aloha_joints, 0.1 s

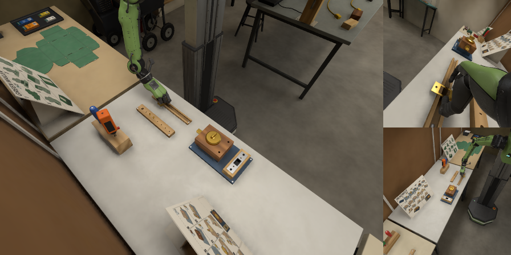R joints -58 44 67 32 46, 35 -463 24, 2 11 -99, 100 3 2, 24, tips 16 20 106, 17 74 107, 6 44 74, -10 40 66. Torso joints 938. Base. Camera 610 -843 806, -38 39 -84, 71 70 1
[-1.014, 0.772, 1.170, 0.559, 0.808, 0.25, 0.016, 0.020, 0.106, 0.017, 0.074, 0.107, 0.006, 0.044, 0.074, -0.010, 0.040, 0.066, 0.938, 0.000, 0.000, 0.000]

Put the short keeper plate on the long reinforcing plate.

[-1.019, 0.776, 1.174, 0.559, 0.812, 0.25, 0.016, 0.020, 0.106, 0.017, 0.075, 0.107, 0.006, 0.043, 0.074, -0.010, 0.041, 0.066, 0.932, 0.000, 0.000, 0.000]
